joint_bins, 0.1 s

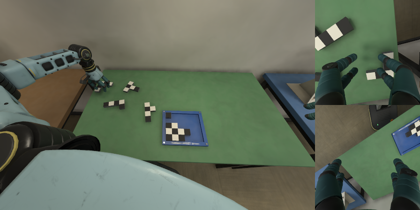R joints 7 130 6 110 -48 88 122, 373 -362 324, 0 1 -100, 22 97 0, 112, tips 19 -66 131, 19 66 131, -19 66 131, -19 -66 131. L joints 100 83 -114 86 -87 77 95, 428 518 65, 0 -2 -100, -5 100 -2, 45, tips 19 31 131, 19 -31 131, -19 -31 131, -19 30 131. Torso joints 728. Base. Head 21 56. Camera 118 26 556, 52 20 -83, 35 -94 0

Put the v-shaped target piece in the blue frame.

128 128 128 128 128 128 128 255 128 128 128 128 128 128 128 128 128 128 128 128 125 122 126 110 135 125 124 103 128 128 128 128 128 128 128 128 128 128 128 128 128 128 128 128 128 128
